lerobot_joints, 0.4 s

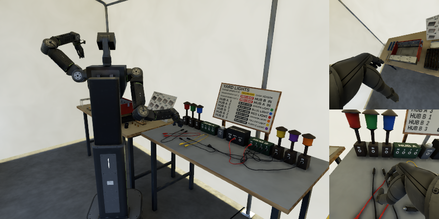R joints -41 1 60 106 58 -46 21, 151 -534 905, 51 25 -82, 28 -95 -12, 15, tips 15 20 91, 14 59 91, 5 36 63, -8 34 55, -18 33 50. L joints -8 131 35 97 117 -70 29, 479 305 1465, 0 0 -100, -100 0 0, 81, tips 13 10 103, 18 -89 104, 3 -90 105, -11 -90 102, -24 -88 86. Torso joints 890. Base. Camera -1617 -315 1570, 96 -6 -28, -6 -100 0
{"right_j1.pos": -40.7, "right_j2.pos": 0.7, "right_j3.pos": 60.2, "right_j4.pos": 105.7, "right_j5.pos": 57.5, "right_j6.pos": -46.0, "right_j7.pos": 20.6, "right_grip.pos": 19, "right_thumb_x.pos": 14.5, "right_thumb_y.pos": 19.7, "right_thumb_z.pos": 90.6, "right_index_x.pos": 14.1, "right_index_y.pos": 58.8, "right_index_z.pos": 91.2, "right_middle_x.pos": 5.4, "right_middle_y.pos": 36.3, "right_middle_z.pos": 62.6, "right_ring_x.pos": -8.5, "right_ring_y.pos": 34.0, "right_ring_z.pos": 55.4, "right_little_x.pos": -17.7, "right_little_y.pos": 32.7, "right_little_z.pos": 49.9, "left_j1.pos": -8.5, "left_j2.pos": 130.9, "left_j3.pos": 34.6, "left_j4.pos": 97.0, "left_j5.pos": 116.6, "left_j6.pos": -70.1, "left_j7.pos": 29.4, "left_grip.pos": 100, "left_thumb_x.pos": 12.7, "left_thumb_y.pos": 10.4, "left_thumb_z.pos": 103.3, "left_index_x.pos": 17.7, "left_index_y.pos": -89.0, "left_index_z.pos": 104.3, "left_middle_x.pos": 3.3, "left_middle_y.pos": -89.5, "left_middle_z.pos": 105.2, "left_ring_x.pos": -10.6, "left_ring_y.pos": -90.1, "left_ring_z.pos": 102.1, "left_little_x.pos": -23.6, "left_little_y.pos": -87.9, "left_little_z.pos": 85.7, "t1.pos": 890.1, "forward.pos": 0.0, "left.pos": 0.0, "turn_left.pos": 0.0}

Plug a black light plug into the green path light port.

{"right_j1.pos": -34.1, "right_j2.pos": -6.0, "right_j3.pos": 60.0, "right_j4.pos": 110.5, "right_j5.pos": 33.4, "right_j6.pos": -43.0, "right_j7.pos": 42.1, "right_grip.pos": 19, "right_thumb_x.pos": 14.6, "right_thumb_y.pos": 19.6, "right_thumb_z.pos": 90.6, "right_index_x.pos": 14.1, "right_index_y.pos": 58.8, "right_index_z.pos": 91.1, "right_middle_x.pos": 5.4, "right_middle_y.pos": 36.2, "right_middle_z.pos": 62.9, "right_ring_x.pos": -8.5, "right_ring_y.pos": 34.1, "right_ring_z.pos": 55.0, "right_little_x.pos": -17.3, "right_little_y.pos": 32.7, "right_little_z.pos": 49.3, "left_j1.pos": -8.5, "left_j2.pos": 130.8, "left_j3.pos": 34.6, "left_j4.pos": 97.0, "left_j5.pos": 116.6, "left_j6.pos": -70.1, "left_j7.pos": 29.4, "left_grip.pos": 100, "left_thumb_x.pos": 12.7, "left_thumb_y.pos": 10.4, "left_thumb_z.pos": 103.3, "left_index_x.pos": 17.7, "left_index_y.pos": -89.1, "left_index_z.pos": 104.2, "left_middle_x.pos": 3.3, "left_middle_y.pos": -89.5, "left_middle_z.pos": 105.2, "left_ring_x.pos": -10.6, "left_ring_y.pos": -90.1, "left_ring_z.pos": 102.1, "left_little_x.pos": -23.6, "left_little_y.pos": -87.9, "left_little_z.pos": 85.7, "t1.pos": 890.3, "forward.pos": -0.1, "left.pos": 0.0, "turn_left.pos": 0.0}
